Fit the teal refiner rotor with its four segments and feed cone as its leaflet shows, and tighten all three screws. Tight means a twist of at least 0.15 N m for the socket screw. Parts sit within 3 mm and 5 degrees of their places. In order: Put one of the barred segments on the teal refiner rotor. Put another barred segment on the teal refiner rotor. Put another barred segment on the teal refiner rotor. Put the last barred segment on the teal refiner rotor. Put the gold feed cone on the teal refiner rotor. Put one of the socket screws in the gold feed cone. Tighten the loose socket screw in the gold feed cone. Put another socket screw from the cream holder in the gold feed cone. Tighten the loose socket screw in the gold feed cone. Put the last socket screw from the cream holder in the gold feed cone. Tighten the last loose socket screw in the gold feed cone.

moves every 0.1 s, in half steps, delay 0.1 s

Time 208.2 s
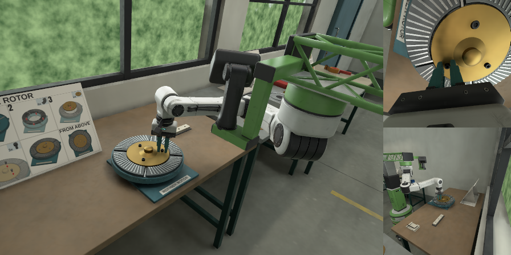C530 R490658474500600501402500482018e575604489

R500500500499390498500e501478504
R499498498499390498500
R500498500500390500500e501476504
R500500500500388500500
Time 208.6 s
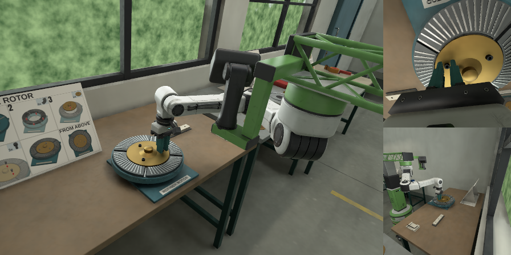C530 R490658474500600500447500416018e575599490

R500498500500388500500
R499498498500390500500e499482503
R502500499500390500500
R502500499500390500500e499480503
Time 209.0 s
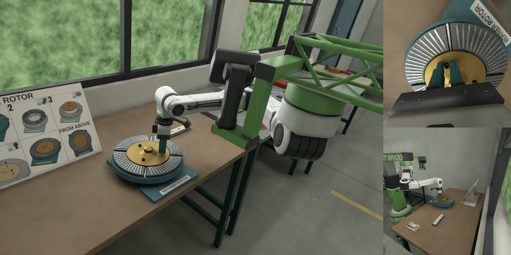C530 R490658474500600500527500404018e575595490

R500500500500390500500
R500498500500390500500
R500498500500390500500e498484501
R500498500500390500500
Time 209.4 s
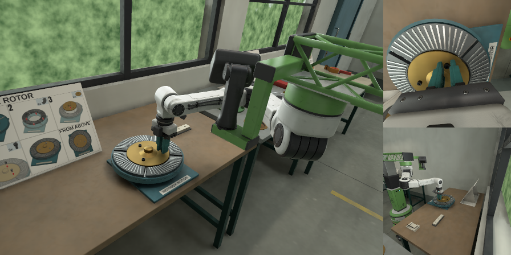C530 R490658474500600500589500455018e574592491

R500500500500390500500e498484501
R500500500500390500500
R500498500500390500500
R502500499500388500500e501484502
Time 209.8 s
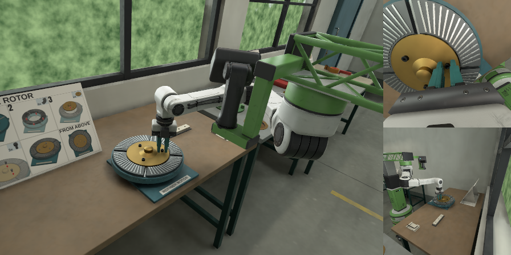C530 R490658474500600500594500535018e574589491

R502500499500388500500
R500498500500390500500
R500498500500390500489e500488500
R500500500500390500500
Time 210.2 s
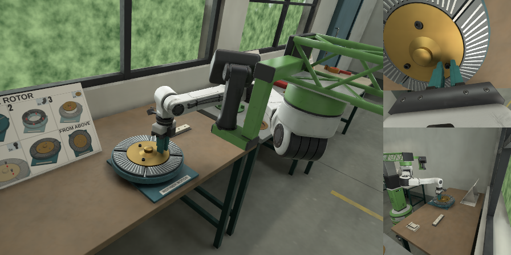C530 R490658474501600500537500593018e573586491

R500500500500398500500
R500500500500436500500
R500498500500484500500
R500498500498542501500e503498501
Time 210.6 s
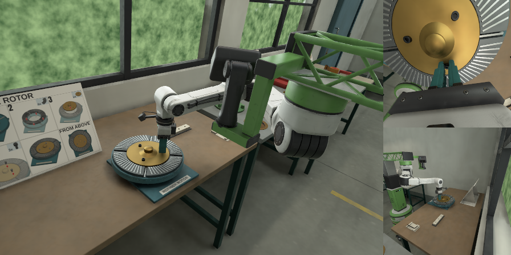C530 R490658474501600500490500600012e573586491

R500498500498588501500
R500498500500608500500
R500498500500610500500e500506500
R500498500500610500500
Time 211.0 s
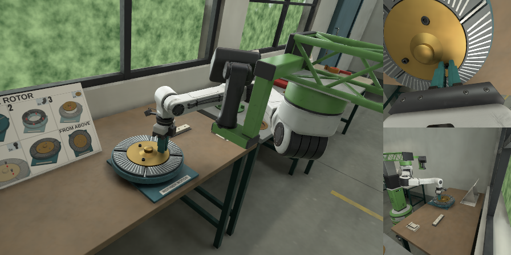C530 R490658474500600499559500581012e574587491

R500498500500610500500
R500498500500610500500e502514499
R500498500500610500500
R500498500500610500500e500506500
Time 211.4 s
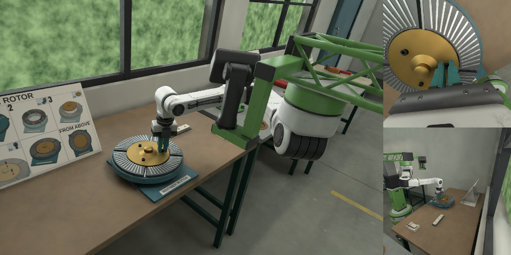C530 R490658474500600500599500511012e574590491

R500498500500612500500
R500498500500612500500
R500498500500610500500
R500498500500610500500e502510499
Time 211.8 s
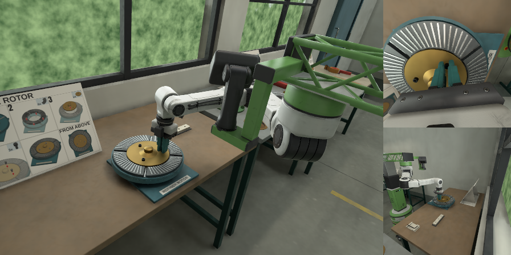C530 R490658474500600500575500434012e575593491

R500498500500610500500
R500498500500610500500
R500498500500610500500e501518497
R500498500500610500500
